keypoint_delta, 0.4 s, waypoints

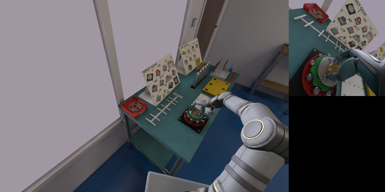R 348 590 484, 1 100 -2, -51 2 86, 37, tips 13 14 105, 20 64 105, 5 64 105. Base. Camera 1481, 0 68 73, 100 0 0

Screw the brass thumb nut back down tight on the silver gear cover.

R505500497519501542474498467t499501499i500499500m500499500 B500500500
